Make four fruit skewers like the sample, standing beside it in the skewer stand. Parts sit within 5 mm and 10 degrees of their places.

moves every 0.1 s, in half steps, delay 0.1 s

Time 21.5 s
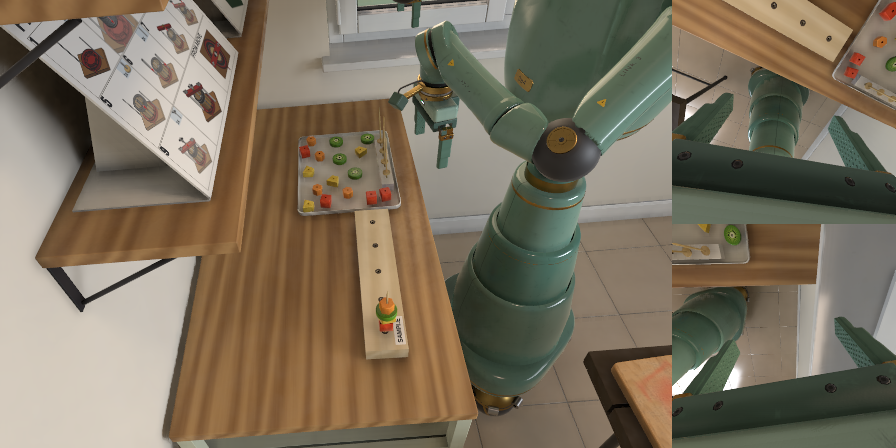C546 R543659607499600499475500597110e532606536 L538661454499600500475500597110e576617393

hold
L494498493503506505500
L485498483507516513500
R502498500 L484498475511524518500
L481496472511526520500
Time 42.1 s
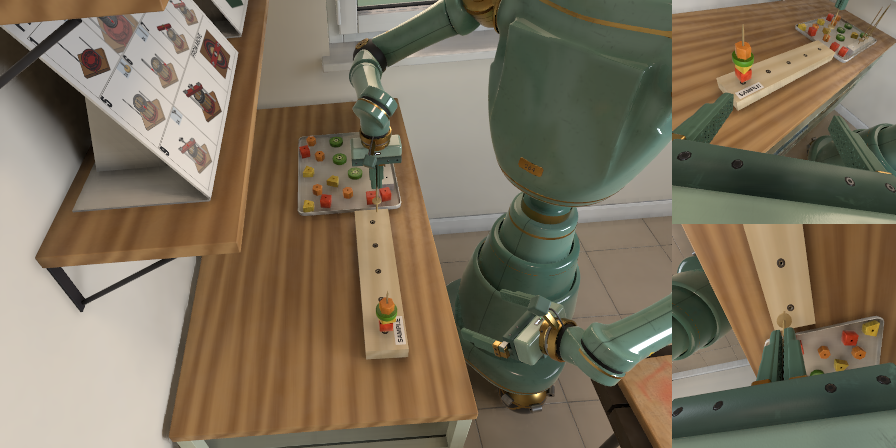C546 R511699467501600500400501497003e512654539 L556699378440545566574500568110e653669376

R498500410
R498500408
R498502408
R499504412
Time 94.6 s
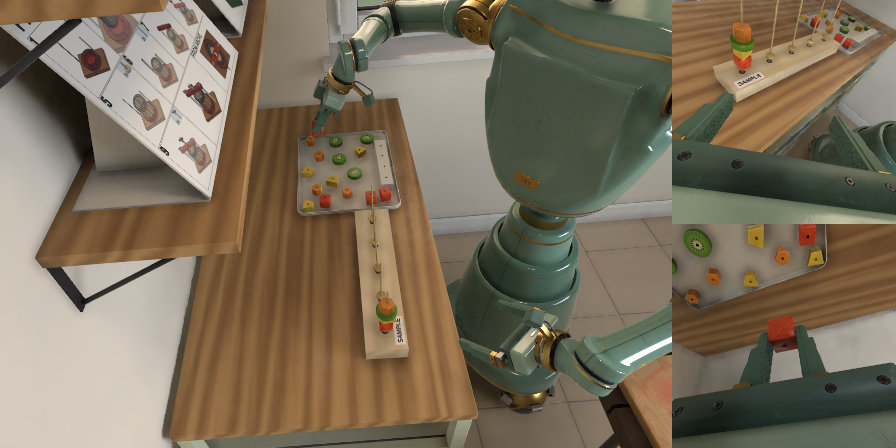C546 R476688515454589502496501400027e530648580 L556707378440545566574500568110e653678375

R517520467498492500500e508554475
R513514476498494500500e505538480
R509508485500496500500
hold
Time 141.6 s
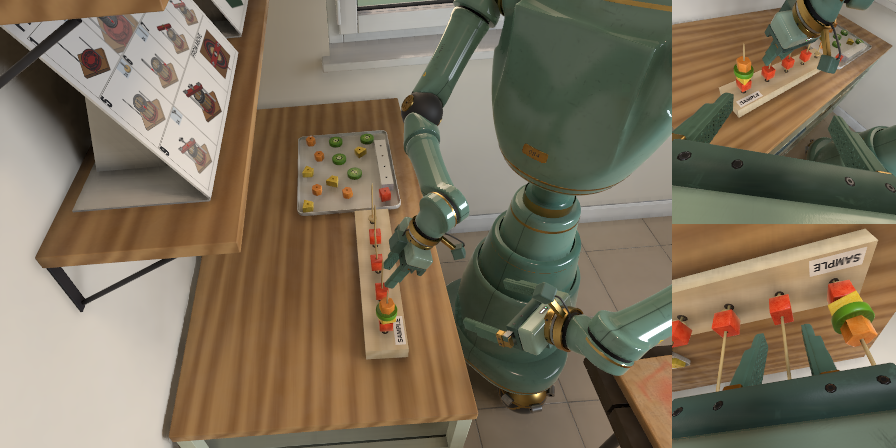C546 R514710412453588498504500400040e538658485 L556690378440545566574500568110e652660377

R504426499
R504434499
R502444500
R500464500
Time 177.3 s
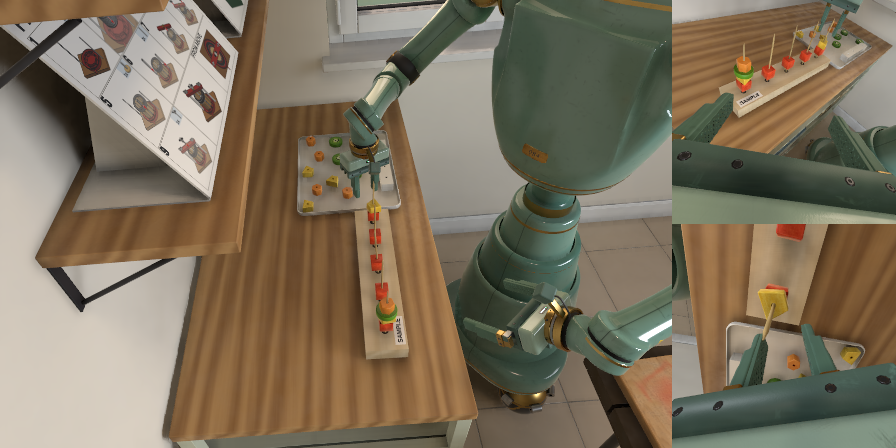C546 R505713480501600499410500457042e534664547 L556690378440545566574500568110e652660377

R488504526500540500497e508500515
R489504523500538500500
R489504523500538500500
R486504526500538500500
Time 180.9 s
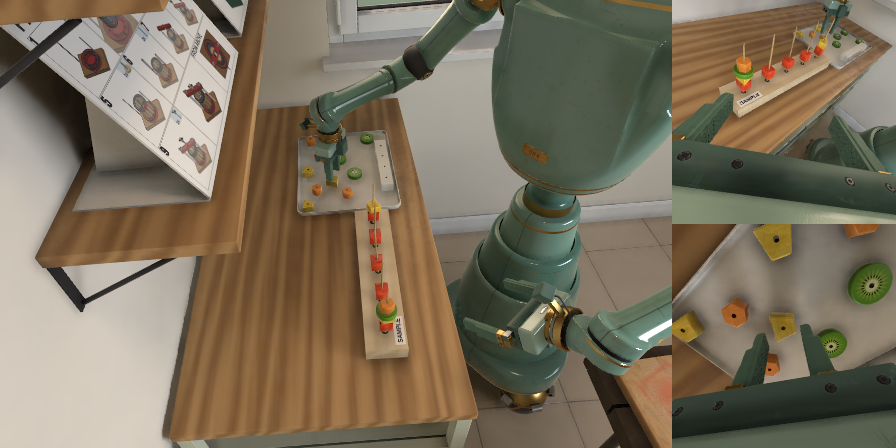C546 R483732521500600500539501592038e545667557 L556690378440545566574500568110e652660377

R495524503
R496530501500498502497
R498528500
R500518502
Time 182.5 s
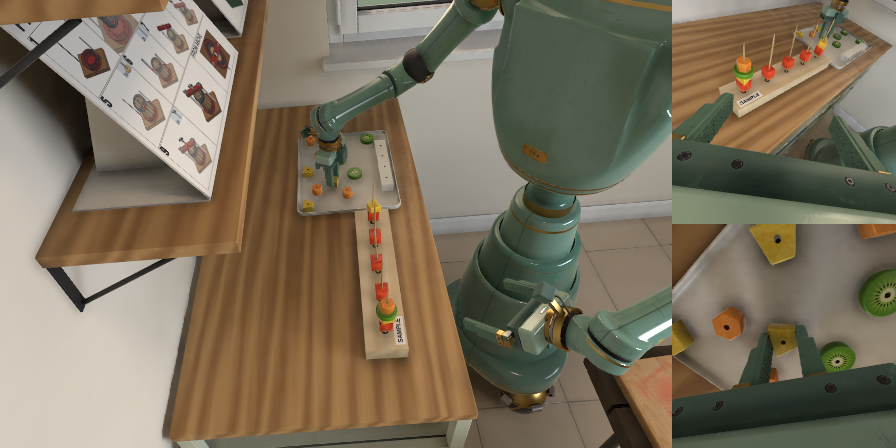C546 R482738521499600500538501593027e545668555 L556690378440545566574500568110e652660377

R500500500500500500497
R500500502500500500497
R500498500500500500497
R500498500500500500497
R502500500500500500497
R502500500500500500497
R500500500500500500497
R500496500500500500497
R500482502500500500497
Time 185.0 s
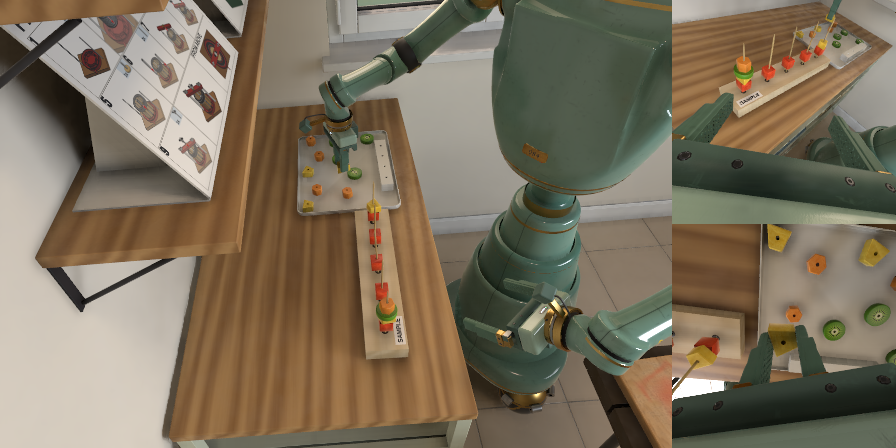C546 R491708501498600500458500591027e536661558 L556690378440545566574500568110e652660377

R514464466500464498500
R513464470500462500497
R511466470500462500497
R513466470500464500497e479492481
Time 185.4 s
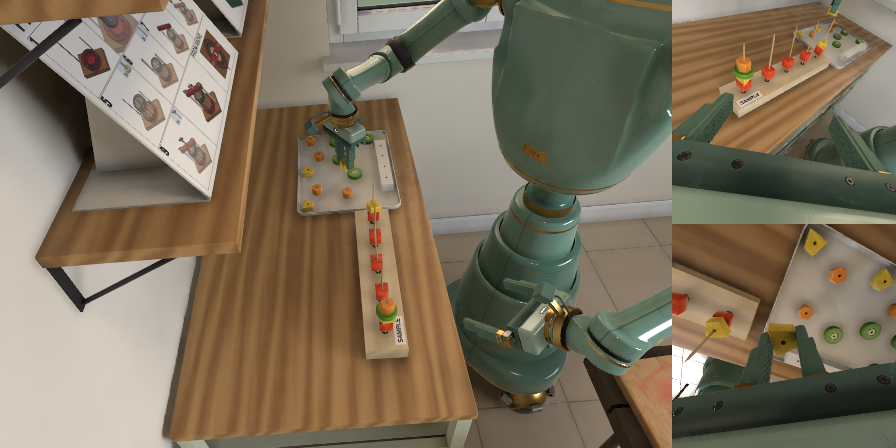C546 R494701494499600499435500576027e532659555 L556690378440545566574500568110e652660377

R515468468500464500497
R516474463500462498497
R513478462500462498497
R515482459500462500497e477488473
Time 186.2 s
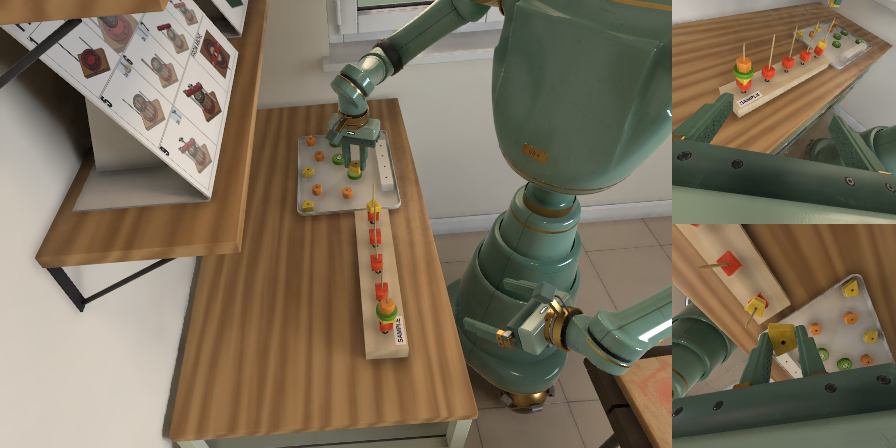C546 R500691478500600500404500529027e523656544 L556690378440545566574500568110e652660377

R520500456500464500500
R520500456500464500500
R520500456500462500497e495502462
R518500456498462500497e491496465
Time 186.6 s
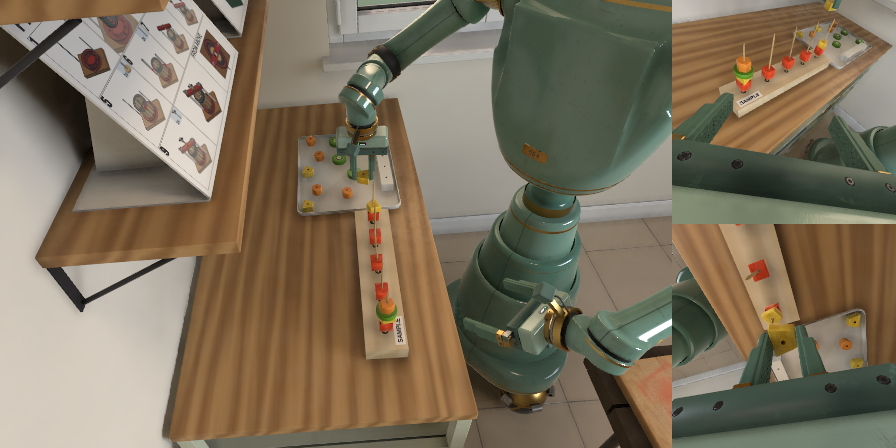C546 R504692468500600500400500501027e521656536 L556690378440545566574500568110e652660377

R518500454498462500497
R520500454500464498500
R520500456500464500497
R519500458500464500497e497496464
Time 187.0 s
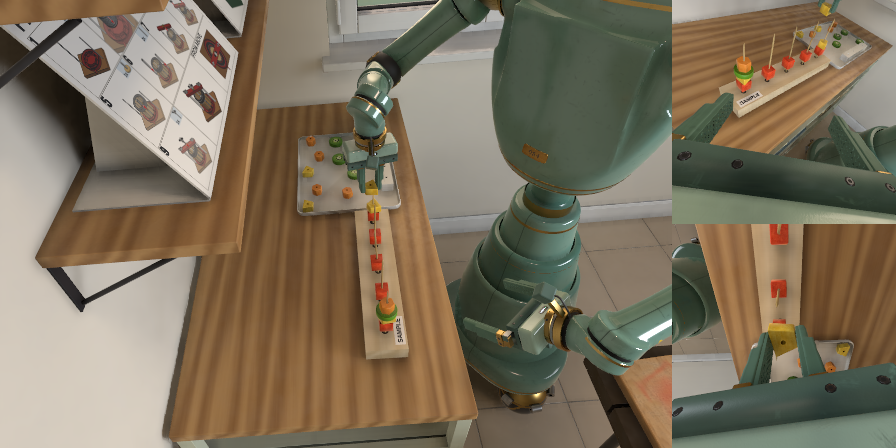C546 R508692459500600500404500473027e520656527 L556690378440545566574500568110e652660377

R514500464500470500500
R509500479498482500500
R504500493498494500497
R502498500500500500497
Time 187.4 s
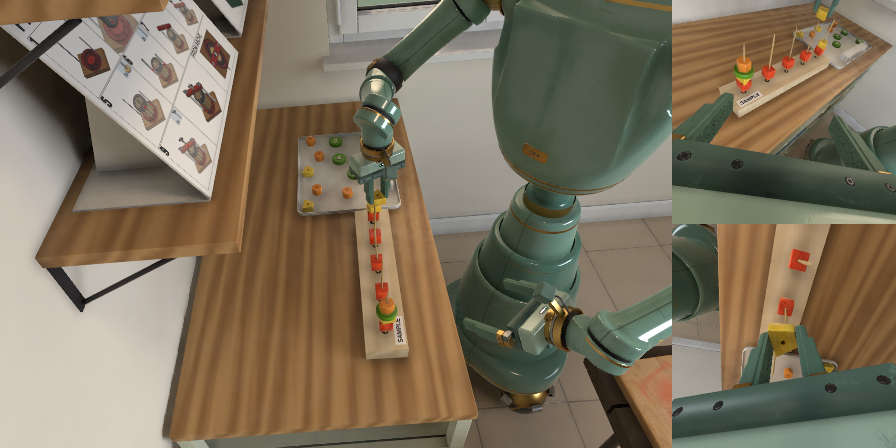C546 R511692451500600500412500453027e520656520 L556690378440545566574500568110e652660377

R500500502500502500497
R500500502500500500497
R497500505500500500497
R494500508500500500497
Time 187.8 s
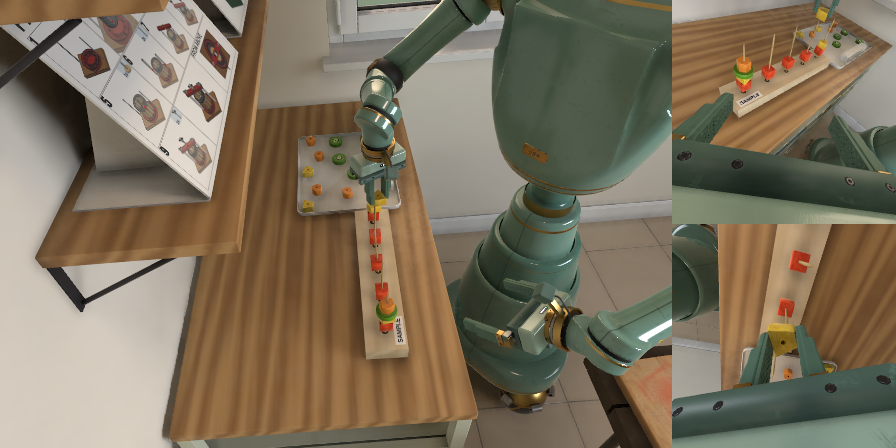C546 R511692451500600500412500453027e520656520 L556690378440545566574500568110e652660377

R494502508500500500497
R496506507500500500497
R495508505
R497508503
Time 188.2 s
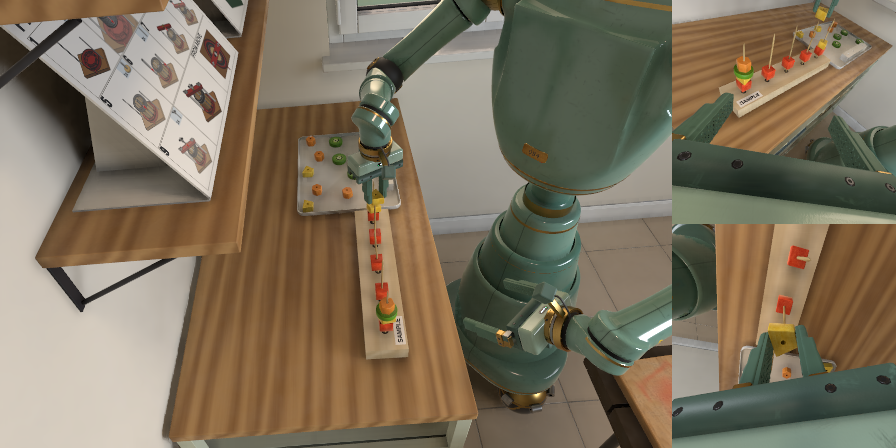C546 R510693453500600500412500453027e520656522 L556690378440545566574500568110e652660377

R500508502
R500508502
R500506500
R500506500
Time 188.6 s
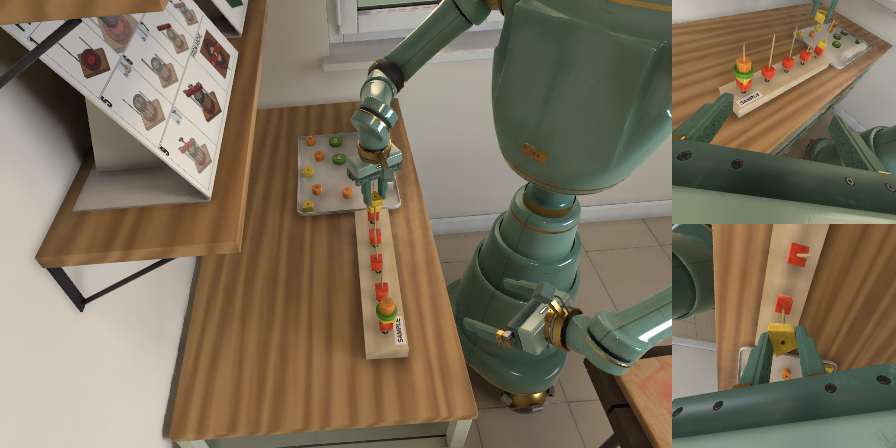C546 R510695453500600500412500453027e521657522 L556690378440545566574500568110e652660377

R500508500
R500508500
R502508500
R502510500
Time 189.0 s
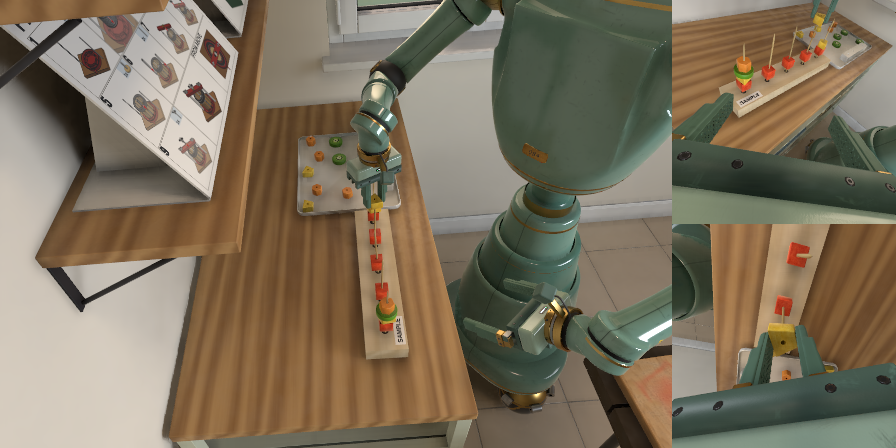C546 R509697453500600500412500453027e522658522 L556690378440545566574500568110e652660377

R500512500
R500512500
R502510500
R502510500
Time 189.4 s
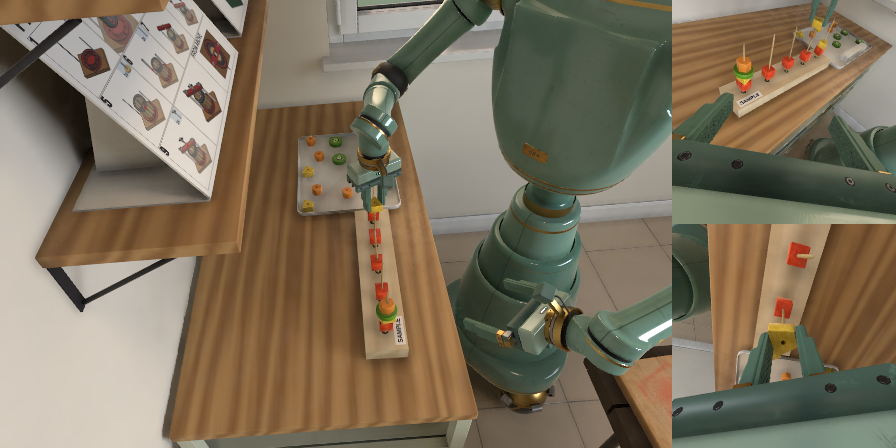C546 R509699453500600500412500453027e523659522 L556690378440545566574500568110e652660377

R500510500
R500510500
R500510500
R500510498
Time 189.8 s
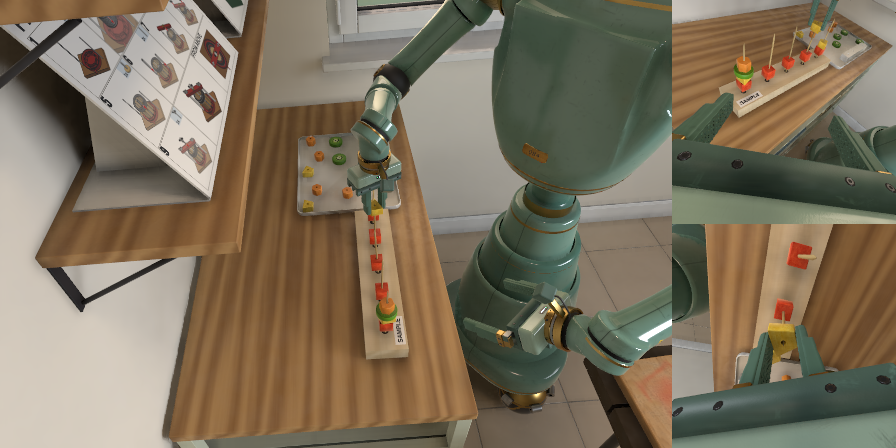C546 R509702453500600500412500453027e524660522 L556690378440545566574500568110e652660377

R501510498
R500510500
R500510500
R502510500
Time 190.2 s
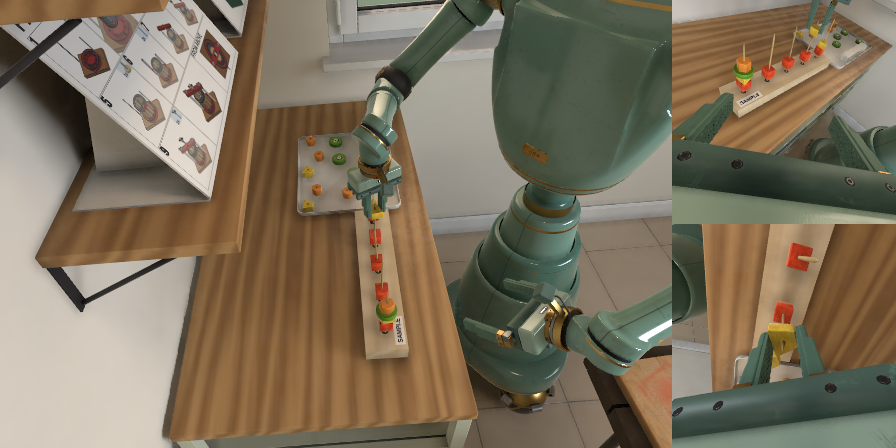C546 R509704452500600500412500453027e525661521 L556690378440545566574500568110e652660377

R502510500
R500512500
R500512500e510510498
R500510500
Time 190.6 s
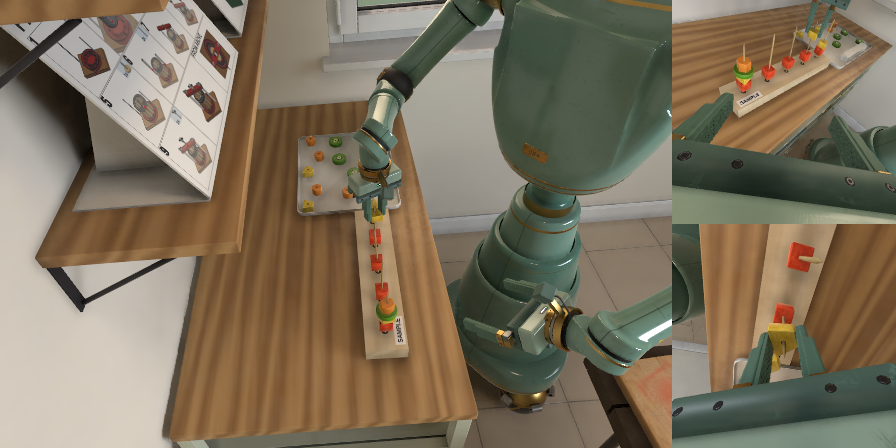C546 R510707452500600500412500453027e526662521 L556690378440545566574500568110e652660377

R500510500
R500510502
R500512502
R500512502
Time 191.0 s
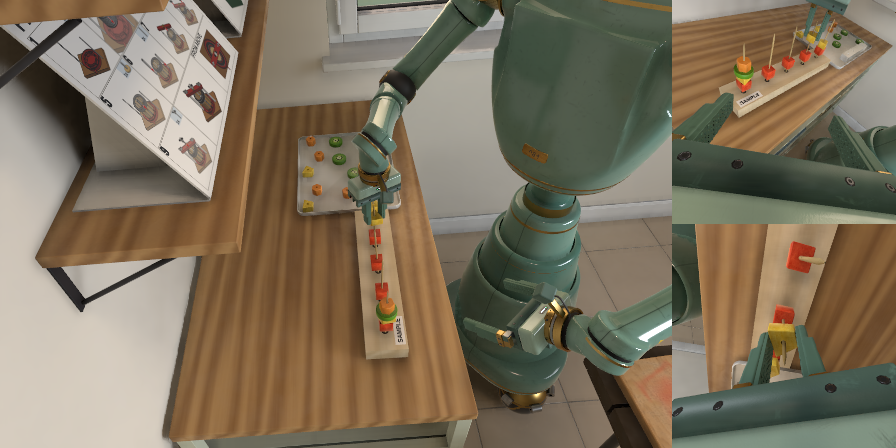C546 R509709452500600500412500453027e528664521 L556690378440545566574500568110e652660377

R502510500
R502510500
R500510500
R500510500
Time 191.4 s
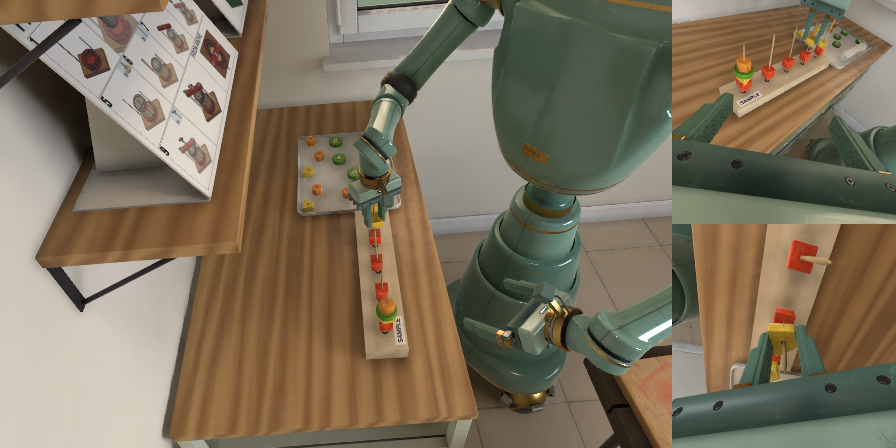C546 R510712452500600500412500453027e529665521 L556690378440545566574500568110e652660377

R502510500
R502512500
R502510500
R500510500
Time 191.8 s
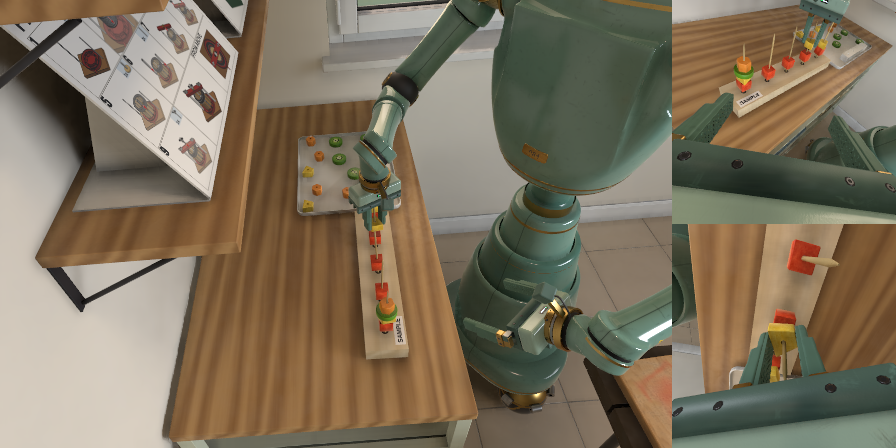C546 R510714452500600500412500453027e530665521 L556690378440545566574500568110e652660377

R500510502
R500510502
R500508500
R502506500
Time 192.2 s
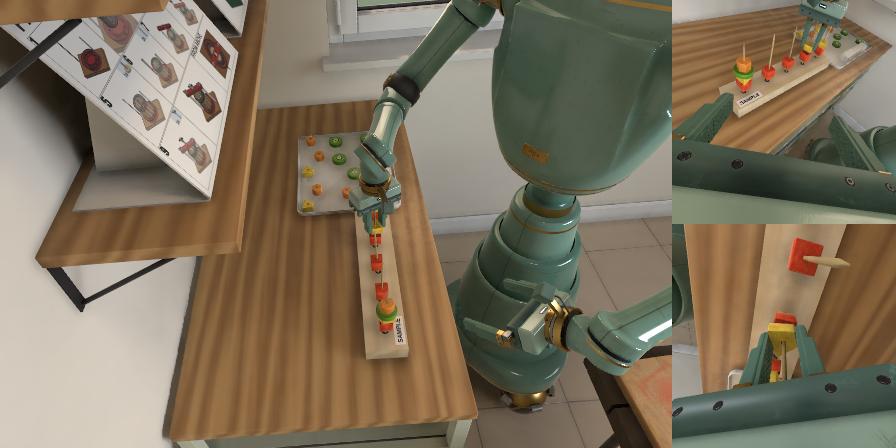C546 R510717452500600500412500453027e530666521 L556690378440545566574500568110e652660377

R500504500
R500504500
R500504500500500500497
R500502502500500500497
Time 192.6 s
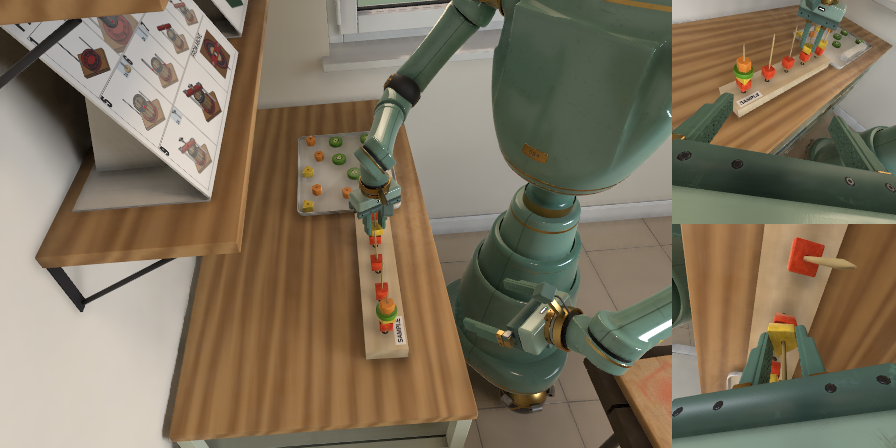C546 R510718452500600500412500453027e531666521 L556690378440545566574500568110e652660377

R500500502500500500497
R500500502500500500497
R500500500500500500497
R500498500500502500497
R500498500498500500497
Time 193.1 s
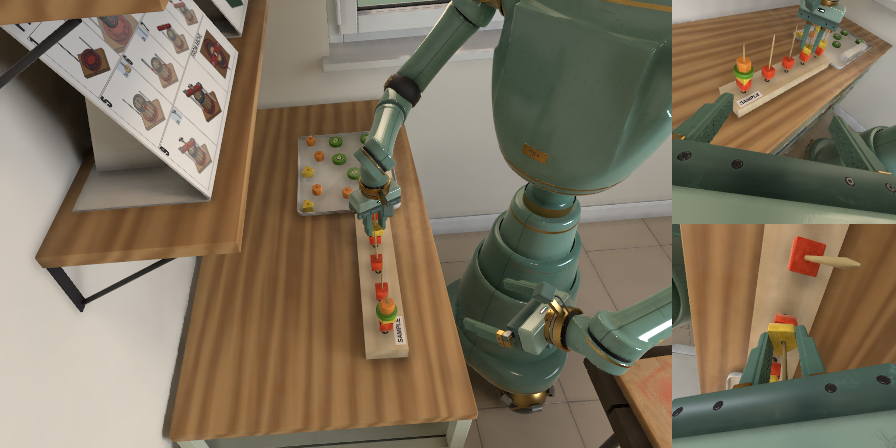C546 R510719452501600500412501453027e531666521 L556690378440545566574500568110e652660377

R500498500498500500497
R500500502500500500500
hold
hold
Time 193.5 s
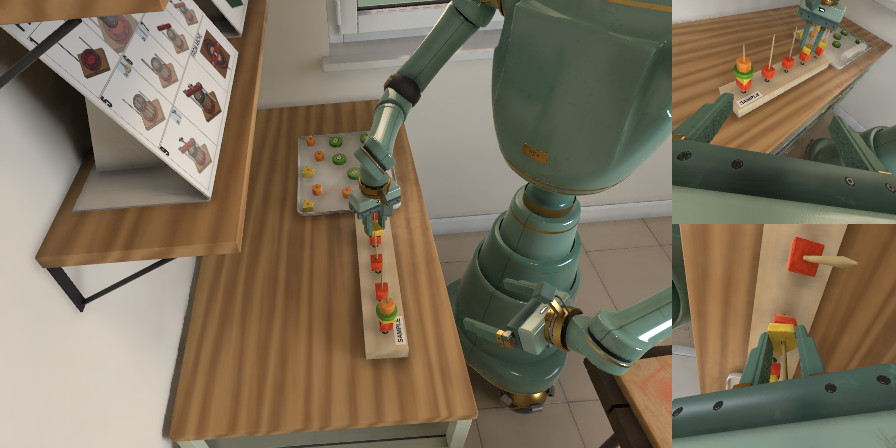C546 R510719452500600499412500453027e531666521 L556690378440545566574500568110e652660377

R500498500500500500515
R500498500500500500513
hold
hold
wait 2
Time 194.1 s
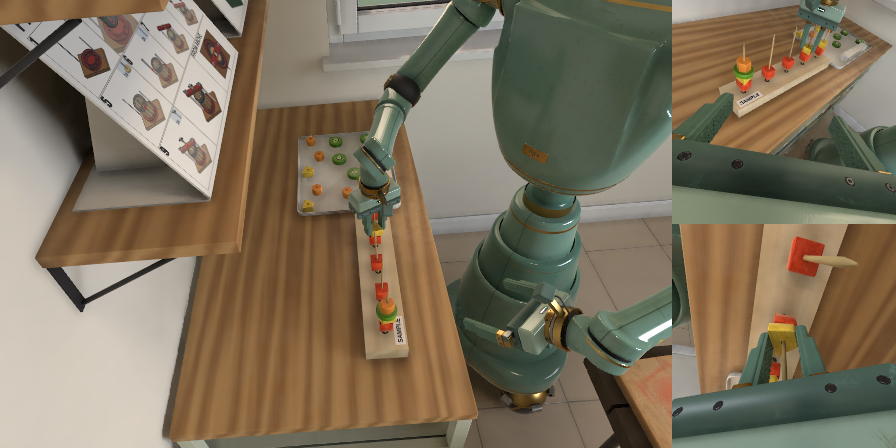C546 R510719452500600500412500453040e531666521 L556690378440545566574500568110e652660377

hold
R500492502
R499478506
R493466514
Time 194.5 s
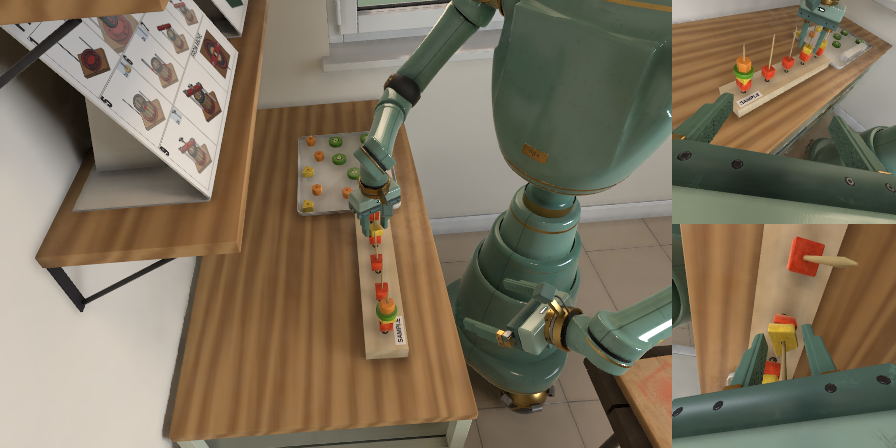C546 R510718452500600500412500453040e531666521 L556690378440545566574500568110e652660377

R488464526
R485466531
R485472531e492490525
R489480521
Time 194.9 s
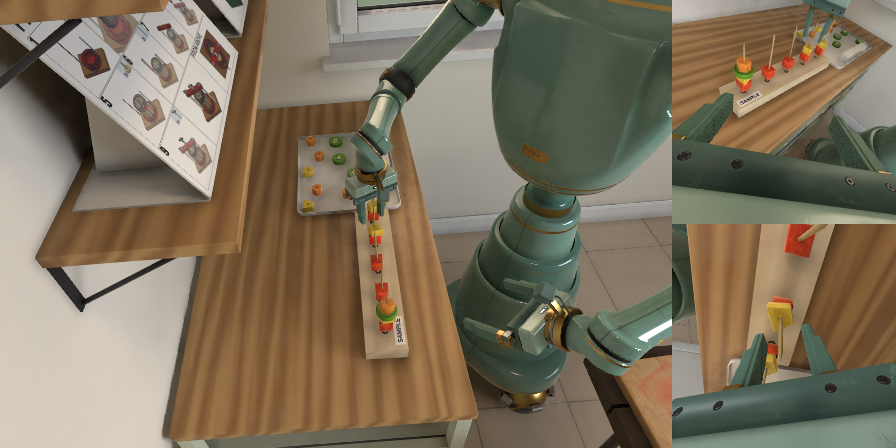C546 R507711457500600499412500453040e527664526 L556690378440545566574500568110e652660377

R496492509
R499498502
hold
R500500502500500500497
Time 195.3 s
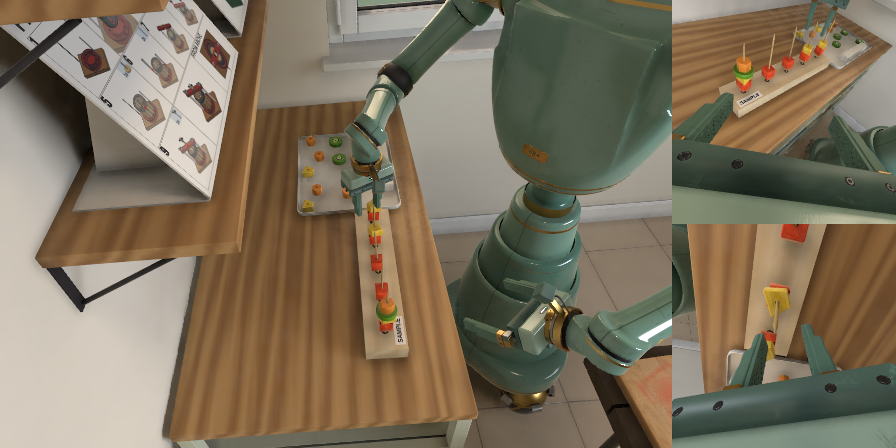C546 R506708459500600500412500453040e527663528 L556690378440545566574500568110e652660377

R495500505500514500497
R484500510500534500500
R477500516500546500500
R478500518500548500500
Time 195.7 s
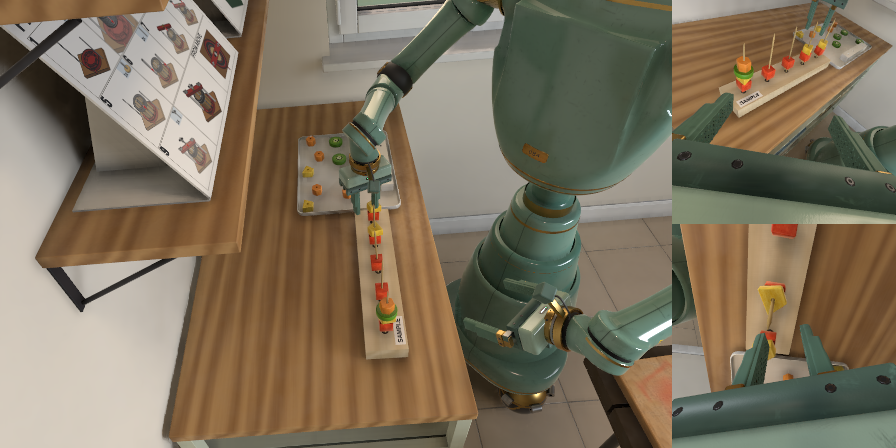C546 R504708460500600500407500464037e527662529 L556690378440545566574500568110e652660377

R480500519500548500500
R480500517500548500503e502502508
R480500517500550500500
R480502517500550500496
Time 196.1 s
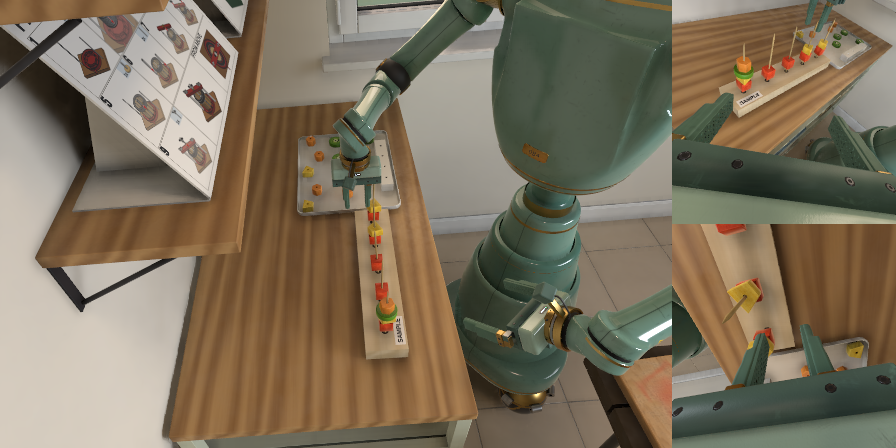C546 R499708464500600499400500500040e526662531 L556690378440545566574500568110e652660377

R478502518500548500500
R480502517500548500500
R480502517500548502500
R482506517500548502500
